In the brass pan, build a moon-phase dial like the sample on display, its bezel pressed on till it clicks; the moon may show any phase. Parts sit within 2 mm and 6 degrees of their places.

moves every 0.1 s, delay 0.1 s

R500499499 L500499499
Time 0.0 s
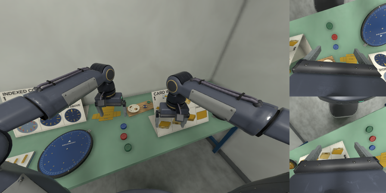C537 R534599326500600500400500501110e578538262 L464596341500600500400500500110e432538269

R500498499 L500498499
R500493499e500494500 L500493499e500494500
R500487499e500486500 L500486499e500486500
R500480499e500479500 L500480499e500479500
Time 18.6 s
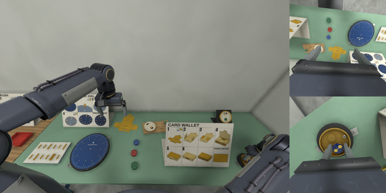C537 R679686321500600500408500540039e622584289 L464596341500600500400500500110e432538269

hold
hold
hold
hold
R499496500
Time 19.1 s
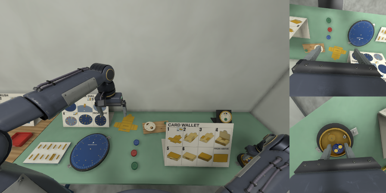C537 R679686321500600500408500540043e622584289 L464596341500600500400500500110e432538269

R499492500
R499486499
R499481498
R499480499
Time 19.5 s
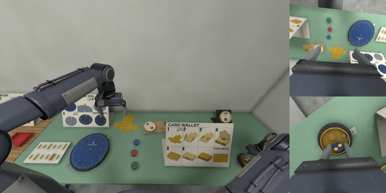C537 R679682321500600500408500540043e621581288 L464596341500600500400500500110e432538269

R499484499
R500490499
R500495499
R499498499
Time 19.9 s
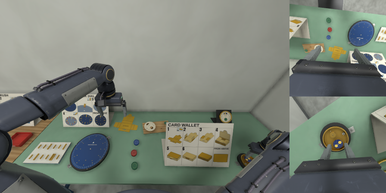C537 R679677321500600500408500540043e620579287 L464596341500600500400500500110e432538269

hold
hold
R496490500500501500513
R491479500500502500500
R483465501500502500500
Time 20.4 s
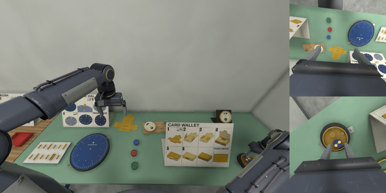C537 R677674322500600500409500541043e618576287 L463596341500600500400500500110e432538269

R476456502500503500500
R471451504500504500500
R469452505500504500500
R468453507500503500500
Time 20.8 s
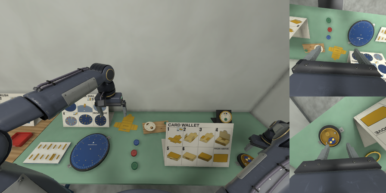C537 R667656323500600500411500546056e609562283 L464596341500600500400500500110e432538269

R467452509500503500500
R466453511500503500500
R465455513500504501500
R464457515500504501500
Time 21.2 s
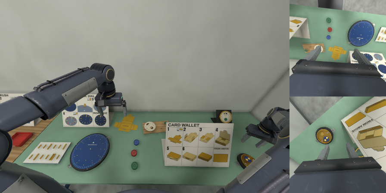C537 R653637328500600500413500550056e599551278 L464596341500600500400500500110e432538269

R464460517500504501500
R463461520500503500500
R463464523500503500500
R461468528500504500500
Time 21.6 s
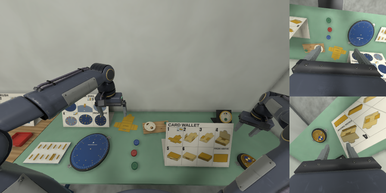C537 R639621337500600501416500554056e592546275 L464596341500600500400500500110e432538269

R462475532500504500500
R461482537500503501500
R460489539500503501500
R461498540500504500500
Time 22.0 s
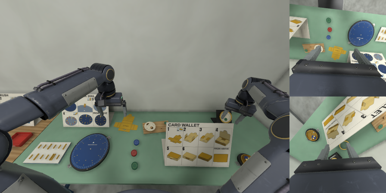C537 R623613352500600500419500558056e589547281 L464596341500600500400500500110e432538269

R463506539500504500500
R462514539500503500500
R463520538500503500500
R464525535501504500500
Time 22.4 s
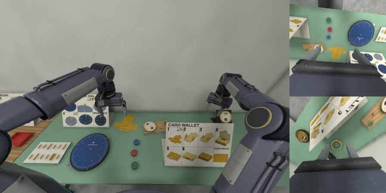C537 R608618368500600500422500562056e585551293 L464596341500600500400500500110e432538269

R465529534501504500500
R466531530501503500500
R465534528500503500500
R464535526500504500500
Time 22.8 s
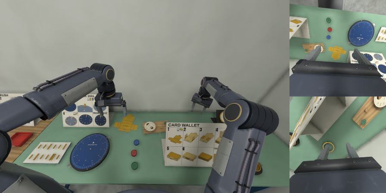C537 R594631381500600500425500567056e580558305 L464596341500600500400500500110e432538269

R464536524501504500500
R464537521501503500500
R464538519501503500500
R463539518500504501500
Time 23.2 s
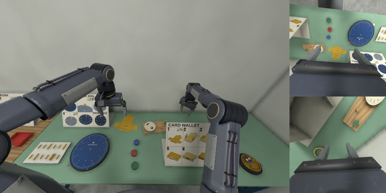C537 R579647390500600500429500570056e573566315 L464596340500600500400500500110e432538268

R463539516501504501500
R464539514501503500500
R463540512500503500500
R465539510500503500500
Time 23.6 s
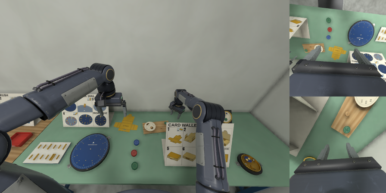C537 R564663397500600500433500574056e566576324 L464596340500600500400500500110e432538268

R468538508501503500500
R478533505501503500500
R489526502
R496520500
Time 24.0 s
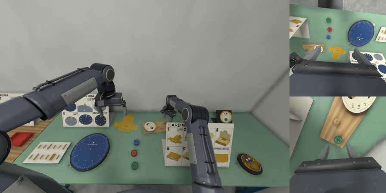C537 R555678400500600500436500576056e560585329 L464596340500600500400500500110e432538268

R499514498
R500508498
hold
hold
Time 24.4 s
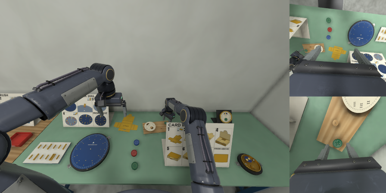C537 R554682399500600500435500576056e560587330 L464596340500600500400500500110e432538268

R500499499
hold
hold
hold
R501500499
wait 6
R500504499
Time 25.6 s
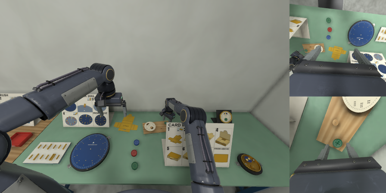C537 R554682399500600500435500576056e560587330 L464596340500600500400500500110e432538268

R500509499500499500500
R500511499
R500509499
hold
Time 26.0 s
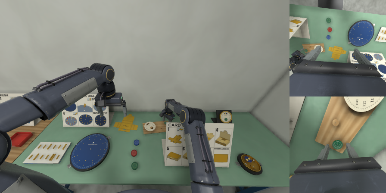C537 R554686399500600500435500576056e560589331 L464596340500600500400500500110e432538268

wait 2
R500499499500500500460
R500499499500500500460
R500500499500500500460
hold
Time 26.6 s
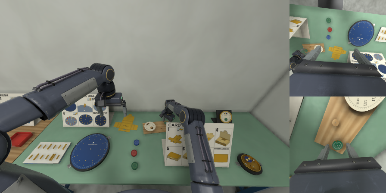C537 R554686399500600500435500576052e560590331 L464596340500600500400500500110e432538268

R500499499500500500460
R500499499500500500463
hold
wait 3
R500493499e504498498
